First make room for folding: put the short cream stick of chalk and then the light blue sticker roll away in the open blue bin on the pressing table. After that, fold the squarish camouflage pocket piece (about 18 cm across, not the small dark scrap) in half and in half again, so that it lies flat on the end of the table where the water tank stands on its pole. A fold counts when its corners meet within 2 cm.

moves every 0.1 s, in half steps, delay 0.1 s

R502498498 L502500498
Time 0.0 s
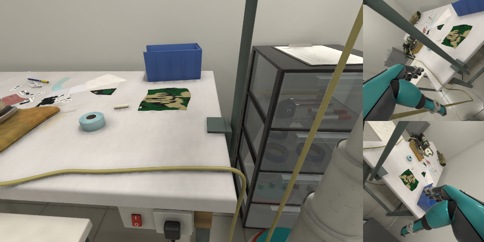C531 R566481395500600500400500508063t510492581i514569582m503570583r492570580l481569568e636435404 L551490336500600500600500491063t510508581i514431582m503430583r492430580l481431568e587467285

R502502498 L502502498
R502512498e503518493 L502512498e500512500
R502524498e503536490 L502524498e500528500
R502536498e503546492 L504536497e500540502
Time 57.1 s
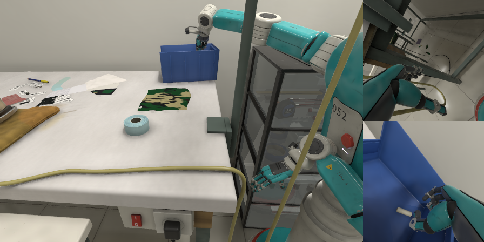C531 R512539460490599496493503600012t511515572i511546573m504529549r494527544l486526539e562514413 L551604336500600499600500491063t510508581i514431582m503430583r492430580l481431568e584582284

R496436470509492507500
R488450457509484505500
R482468444510474503500
R476482435510468503500
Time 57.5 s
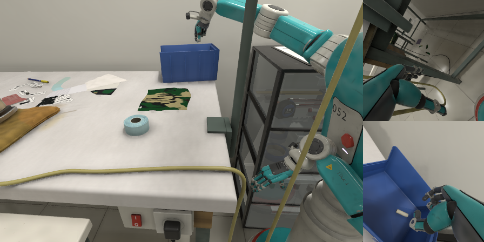C531 R509528450487599502478495597012t511515572i511546573m504529549r494527544l486526539e566510414 L551604336500600499600500491063t510508581i514431582m503430583r492430580l481431568e584582284

R474488429510464503500
R473492427510464503500e508496503
R471496425510464503500e500492498
R468500422508464501500
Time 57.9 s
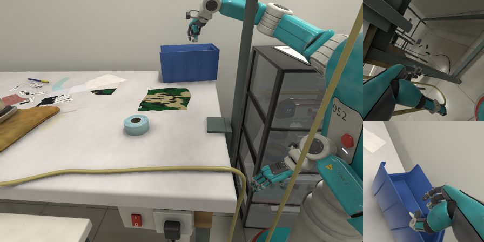C531 R503527437484599506456488589012t511515572i511546573m504529549r494527544l486526539e569509416 L551604336500600499600500491063t510508581i514431582m503430583r492430580l481431568e584582284

R466508416504464499500
R463516410500462498500
R460520407498462498500
R458522405496462499500
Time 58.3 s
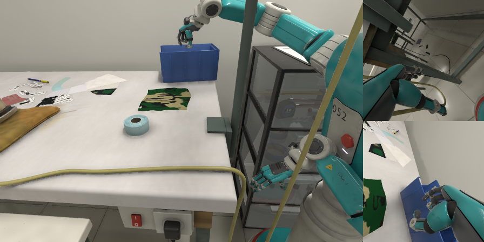C531 R495530418484599503433487574012t511515572i511546573m504529549r494527544l486526539e565509413 L551604336500600500600500491063t510508581i514431582m503430583r492430580l481431568e584582285

R458522405498462498500
R458522405498462498500e459496470
R460522405498462498500e459496466
R460524405498464498500e456500460
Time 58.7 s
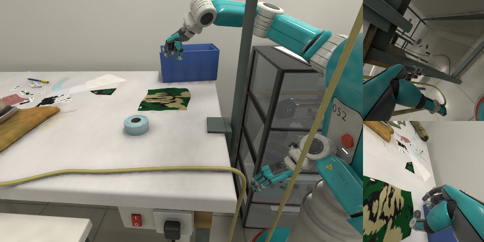C531 R485535398486599497415490552012t511515572i511546573m504529549r494527544l486526539e557508407 L551604336500600500600500491063t510508581i514431582m503430583r492430580l481431568e584582284

R460524407498464498500
R461524411498464498500
R465526414498466498500
R468528418497470496500
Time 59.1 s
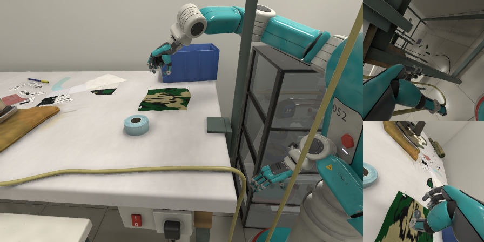C531 R476542376490599491404493526012t511515572i511546573m504529549r494527544l486526539e547511398 L551604336500600499600500491063t510508581i514431582m503430583r492430580l481431568e584582285

R468528420497472496500
R468528422497472496500
R468528422497470496500
R471528427498472498500
